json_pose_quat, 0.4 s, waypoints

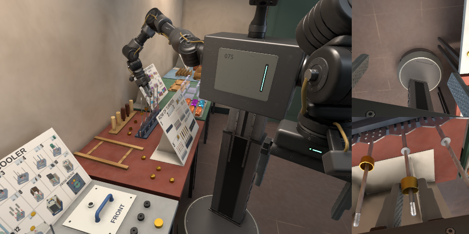R -46 -613 232, -15 44 -89, -95 -32 0, 22. L 581 253 465, 0 0 -100, 0 -100 0, 110. Camera 917 219 747, -74 -48 -47, -56 83 3
{"right": {"position": [-0.046, -0.613, 0.232], "rotation": [0.137, -0.789, 0.567, 0.193], "gripper": 0.022}, "left": {"position": [0.581, 0.253, 0.465], "rotation": [0.000, 1.000, 0.000, 0.000], "gripper": 0.110}}

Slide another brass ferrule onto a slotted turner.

{"right": {"position": [-0.046, -0.613, 0.177], "rotation": [0.136, -0.789, 0.567, 0.192], "gripper": 0.000}, "left": {"position": [0.581, 0.252, 0.465]}}
